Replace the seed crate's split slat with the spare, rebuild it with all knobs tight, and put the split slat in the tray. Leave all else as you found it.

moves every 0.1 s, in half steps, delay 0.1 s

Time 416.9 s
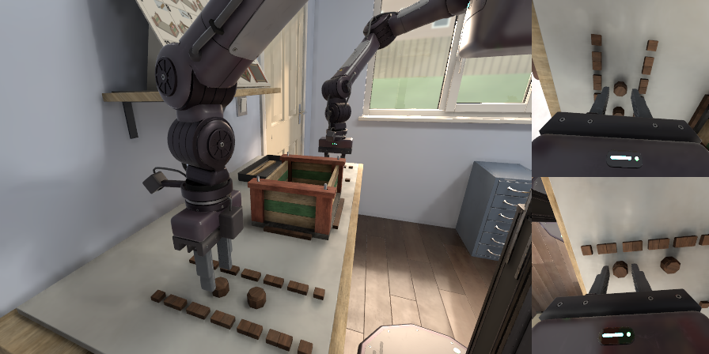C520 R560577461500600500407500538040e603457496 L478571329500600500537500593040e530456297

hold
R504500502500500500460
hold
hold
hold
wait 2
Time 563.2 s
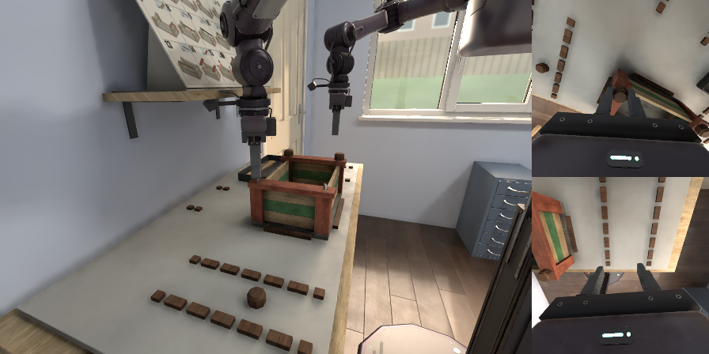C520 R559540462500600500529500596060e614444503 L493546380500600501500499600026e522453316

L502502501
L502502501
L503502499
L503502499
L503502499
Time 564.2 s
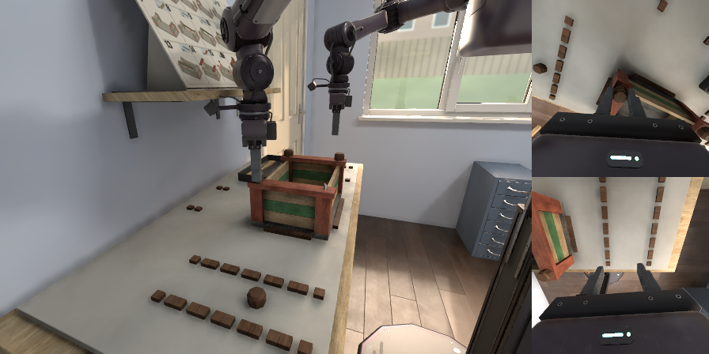C520 R559540462500600500529500596060e614444503 L493549380500600500500500600026e522454316

L502502501
hold
L502496501
hold
hold
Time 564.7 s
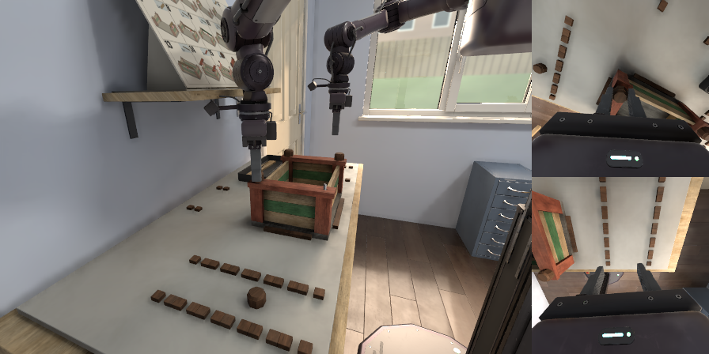C520 R559540462500600500529500596060e614444503 L493549380500600500500500600026e521453317

hold
hold
hold
L502494501500506500500
L502496501500522500500
L502500501500534500500
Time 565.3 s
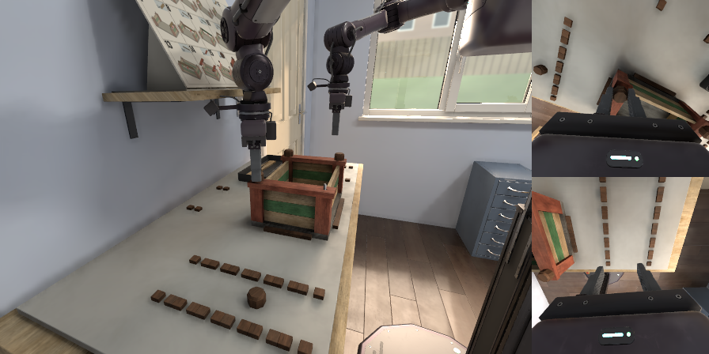C520 R559540462500600500529500596060e614444503 L493549380500600500504500600026e521453317

L502502501500538500500
L502504501500538500500
L502506501500540500500
L502506501500540500500
L502504501500538500500
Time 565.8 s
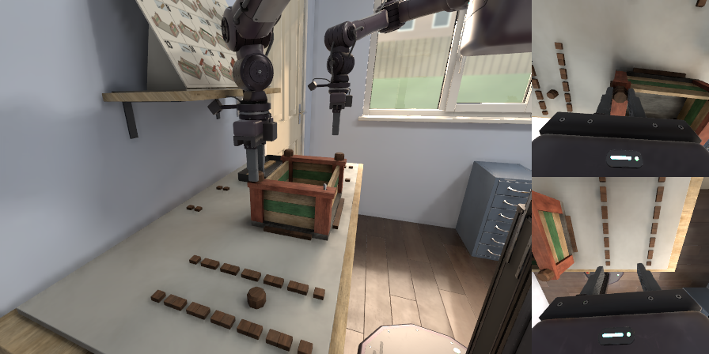C520 R559539462500600500529500596060e614444503 L493549381500600500539500592026e521452317

L502504501500538500500
L503502499500538500500
L503502499500538500500
L503502499500540500500
L503502499500540500500
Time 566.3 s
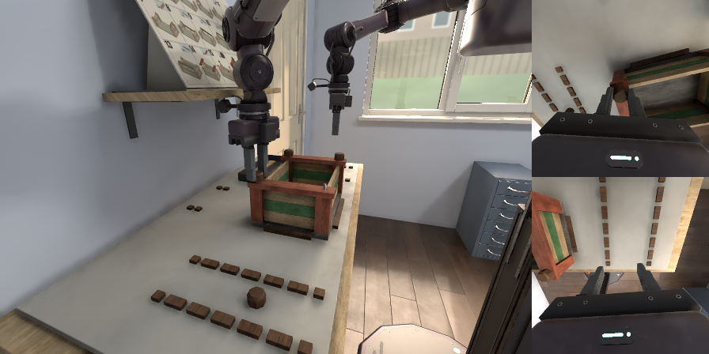C520 R559540462500600500529500596060e614444503 L493549381500600500569500572026e521451318

L503502499500538500500
L503502499500538500500
L502504501500538500500
L502502501500538500500
L503502499500540500500
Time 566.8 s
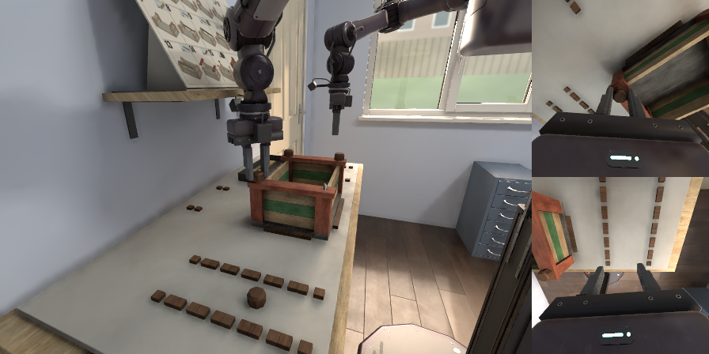C520 R559540462500600500529500596060e614444503 L494549381500600500591500542026e521450318

L503502499500540500500
L503504499500538500500
L503502499500538500500
L503502499500538500500
L503502499500538500500
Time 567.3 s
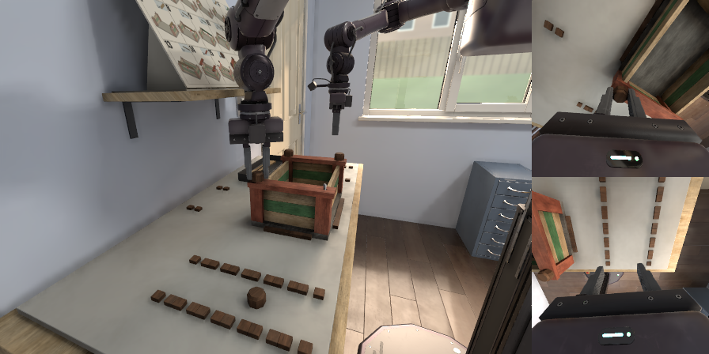C520 R559540462500600500529500596060e614444503 L494549381500600500600500507026e520449319

L503502499500538500500
L503504499500540500500
L503502499500540500500
L503502499500538500500
L503502499500538500500
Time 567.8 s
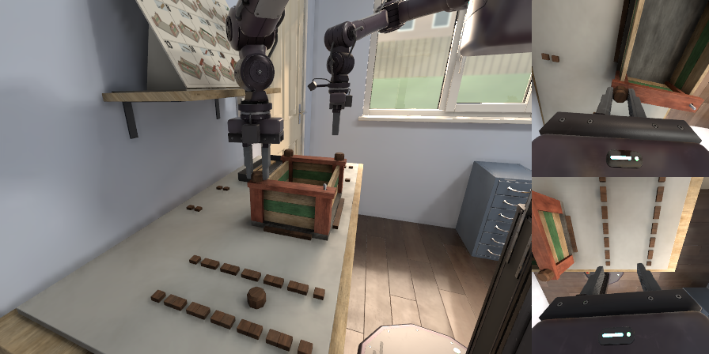C520 R559540462500600500529500596060e614444503 L495549381500600500595500470026e520447319

L503504499500538500500
L503502499500538500500
L501502498500538500500
L501502498500538500500
L501502498500532500500
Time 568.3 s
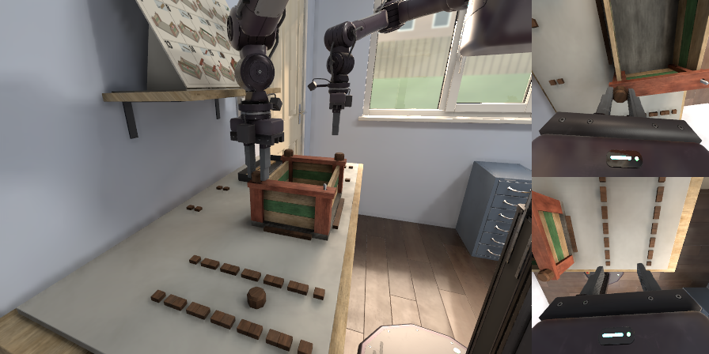C520 R559540462500600500529500596060e614444503 L495549380500600500578500438026e520446319

L500502500500516500500
hold
hold
R500494500 L501500498
hold
hold
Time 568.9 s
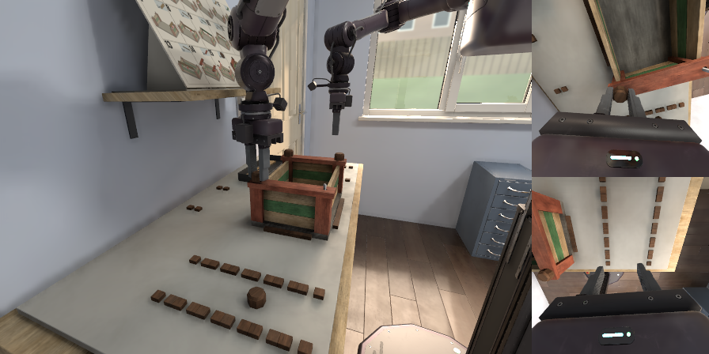C520 R559539462500600500529500596060e614444503 L495549380500600500571500430026e520445320

hold
R503494499 L503498499
hold
hold
hold
